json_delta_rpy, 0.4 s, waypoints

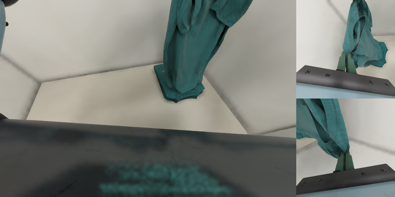R 671 -289 1382, 69 -8 -72, 71 26 66, 4. L 597 -90 1383, 70 -28 -65, -71 -26 -65, 5. Base. Camera 143 4 1371, 53 4 -85, 7 -100 0

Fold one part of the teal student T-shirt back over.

{"right": {"position": {"x": -22.9, "y": 13.2, "z": 31.6}, "rotation": {"roll": 1.5, "pitch": 1.5, "yaw": 0.0}, "grip": 0.00}, "left": {"position": {"x": -16.3, "y": 16.2, "z": 31.5}, "rotation": {"roll": 0.8, "pitch": 1.3, "yaw": -0.8}, "grip": 0.00}, "base": {"forward": 0.2, "left": -0.2, "turn_left": 0.0}}
